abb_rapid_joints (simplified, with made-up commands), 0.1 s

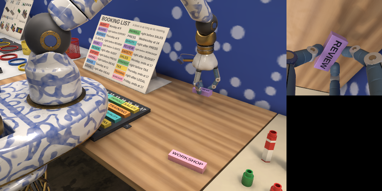R joints 24 49 9 89 -8 37 -12, 587 -162 81, 11 -1 -99, 99 1 11, 33, tips 0 -30 147, 18 12 147, -18 12 146. Torso joints 566. Base. Camera -273 -640 514, 66 61 -44, 68 -73 1
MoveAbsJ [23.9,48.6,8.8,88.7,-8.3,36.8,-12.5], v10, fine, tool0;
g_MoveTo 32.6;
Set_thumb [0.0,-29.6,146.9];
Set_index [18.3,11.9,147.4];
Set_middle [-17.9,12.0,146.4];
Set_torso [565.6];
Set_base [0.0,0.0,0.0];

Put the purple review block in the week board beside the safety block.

MoveAbsJ [20.6,43.8,8.3,98.7,-8.1,32.1,-8.7], v400, fine, tool0;
g_MoveTo 18.2;
Set_thumb [0.0,-19.4,143.3];
Set_index [17.6,6.2,146.4];
Set_middle [-16.5,5.6,144.8];
Set_base [0.1,0.0,0.0];
